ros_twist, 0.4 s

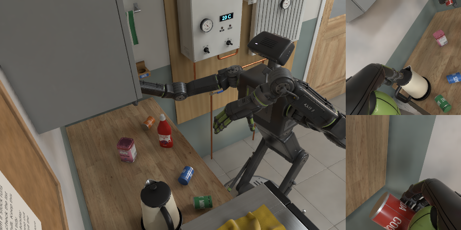R 650 -622 1133, -1 -84 -54, 98 9 -16, 47, tips 15 13 124, 22 75 125, 4 75 126, -13 75 121, -28 88 110. L 470 202 1386, 4 -5 -100, -75 66 -7, 96, tips 15 12 123, 21 -106 124, 4 -106 125, -13 -107 122, -28 -104 102. Base. Camera 977 678 2002, -39 -68 -62, -82 56 -9

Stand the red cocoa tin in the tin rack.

right_twist: {linear: {x: -0.076, y: -0.059, z: 0.133}, angular: {x: -0.61, y: -0.19, z: -0.07}}
right_gripper: {position: 0.032}
right_thumb: {thumb_x: 0.004, thumb_y: 0.000, thumb_z: -0.002}
right_index: {index_x: 0.000, index_y: 0.000, index_z: 0.000}
right_middle: {middle_x: 0.000, middle_y: 0.000, middle_z: 0.000}
right_ring: {ring_x: 0.002, ring_y: 0.002, ring_z: 0.000}
right_little: {little_x: 0.000, little_y: 0.000, little_z: 0.000}
left_twist: {linear: {x: -0.001, y: 0.000, z: 0.000}, angular: {x: 0.00, y: 0.00, z: 0.00}}
left_gripper: {position: 0.096}
left_thumb: {thumb_x: 0.000, thumb_y: 0.000, thumb_z: 0.000}
left_index: {index_x: 0.000, index_y: 0.000, index_z: 0.000}
left_middle: {middle_x: 0.000, middle_y: 0.000, middle_z: 0.000}
left_ring: {ring_x: 0.000, ring_y: 0.000, ring_z: 0.000}
left_little: {little_x: 0.000, little_y: 0.000, little_z: 0.000}
cmd_vel: {linear: {x: 0.000, y: 0.000}, angular: {z: 0.000}}
